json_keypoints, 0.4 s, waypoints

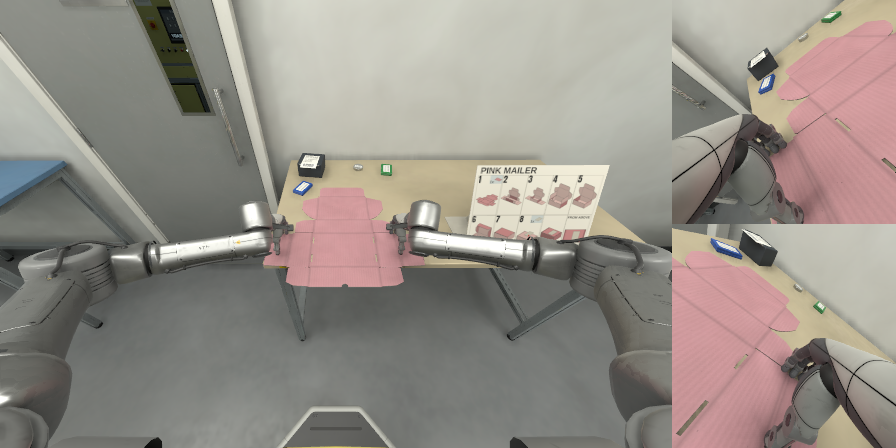R 667 -219 19, -6 0 -100, 100 0 -6, 84, tips 10 1 134, 25 101 135, 6 100 135, -11 102 131. L 664 196 20, -5 0 -100, -100 0 5, 84, tips 11 -1 134, 25 -101 135, 7 -102 136, -11 -102 131. Base. Head 0 45. Camera 137 0 637, 71 0 -71, 0 -100 0
{"right": {"points": [674.5, -219.3, 139.1, 615.7, -219.2, 22.3, 719.1, -219.6, 16.2], "thumb": [10.5, 0.9, 133.8], "index": [25.0, 100.9, 135.3], "middle": [6.2, 100.4, 135.0], "ring": [-11.1, 101.7, 131.2]}, "left": {"points": [671.0, 195.7, 140.1, 612.6, 195.7, 23.2, 716.3, 195.6, 17.5], "thumb": [10.5, -1.2, 133.6], "index": [24.7, -100.6, 135.4], "middle": [6.7, -101.9, 135.5], "ring": [-11.2, -102.1, 131.1]}, "base": [0.0, 0.0, 0.000], "head": [0.000, 0.784]}

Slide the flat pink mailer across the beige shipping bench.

{"right": {"points": [654.4, -197.6, 136.9, 594.1, -197.5, 20.9, 697.3, -197.4, 13.4], "thumb": [10.4, 1.4, 133.9], "index": [25.1, 100.3, 135.3], "middle": [7.0, 100.0, 135.9], "ring": [-11.1, 101.6, 131.2]}, "left": {"points": [651.2, 217.2, 138.2, 591.8, 217.3, 21.9, 694.7, 217.3, 15.1], "thumb": [10.2, -1.2, 133.5], "index": [24.7, -101.6, 135.4], "middle": [6.6, -99.8, 135.6], "ring": [-11.2, -102.3, 131.1]}, "base": [-0.1, 0.0, -0.001]}
